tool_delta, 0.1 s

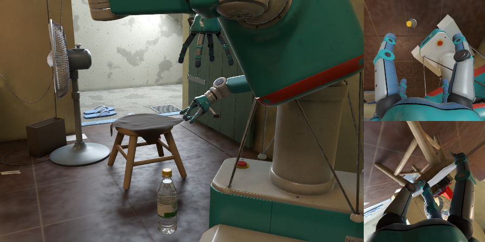R 22 417 1472, -77 60 -22, -58 -80 -16, 0, tips 0 -6 126, 76 0 122, 0 4 127, -78 0 121. L 67 109 975, 0 100 0, 33 0 94, 126, tips 0 73 123, 73 0 123, 0 -73 123, -73 0 123. Camera 670, 0 28 96, 100 -1 0

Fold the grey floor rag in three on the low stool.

R500514500513494506500t500520488i499500500m500472483r501500500
